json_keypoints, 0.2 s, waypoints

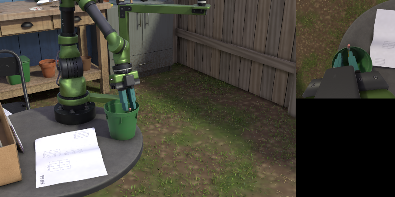R 133 270 128, 21 20 -96, 69 -72 0, 20. Camera 1280 587 674, -90 -19 -40, -21 98 -1
{"arm": {"points": [107.9, 246.0, 242.6, 118.6, 284.4, 127.6, 146.8, 255.3, 127.6]}}

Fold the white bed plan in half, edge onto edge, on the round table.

{"arm": {"points": [108.1, 245.7, 243.5, 118.8, 284.2, 128.6, 146.9, 255.1, 128.6]}}
